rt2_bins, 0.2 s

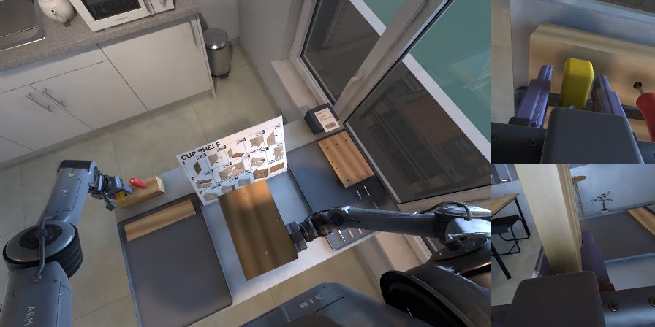R 144 -78 196, 4 100 3, 100 -4 0, 20. L 570 377 100, -1 0 -100, 0 -100 0, 47. Base. Camera 209 -21 965, 30 -13 -94, -40 -92 0

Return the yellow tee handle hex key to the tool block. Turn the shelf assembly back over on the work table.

0 128 128 128 128 128 128 255 128 128 128 128 128 128 129 128 128 128
